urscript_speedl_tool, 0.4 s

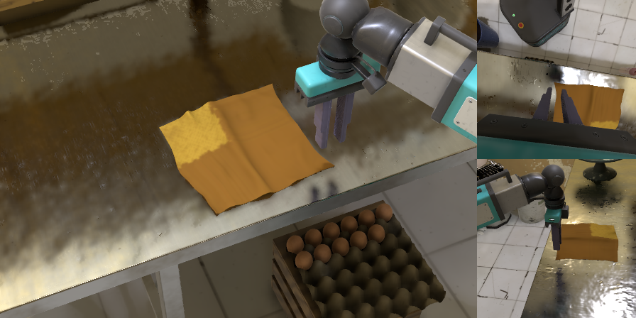R 147 1017 916, 0 100 0, -91 0 -41, 24. Camera 1912, -1 76 65, 100 1 0

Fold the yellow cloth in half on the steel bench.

speedl(in_tool([-0.006, -0.012, 0.016, -0.01, 0.01, -0.09]), a=5)
rq_move(207)
